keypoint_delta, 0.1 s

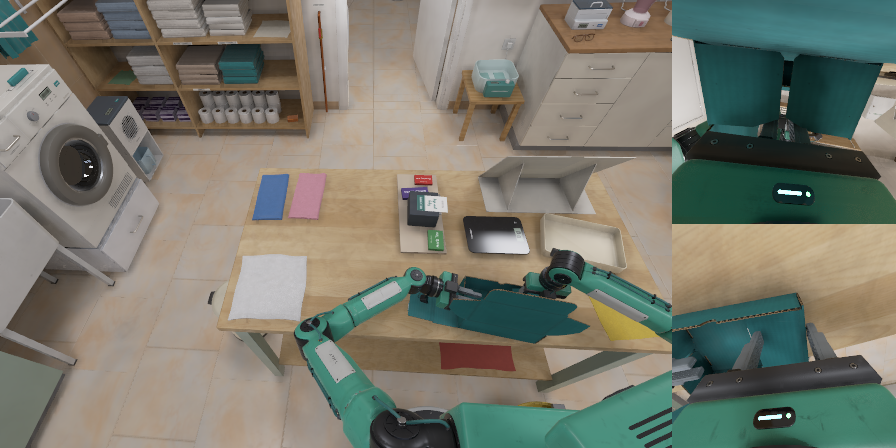R 572 1031 426, -1 100 0, 97 1 -23, 63. L 401 1035 430, 95 14 -26, 28 -7 96, 15. Base. Camera 1988, -4 81 58, 100 5 0

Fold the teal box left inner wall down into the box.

R500508501508501498499499501 L499508499501499505499498496
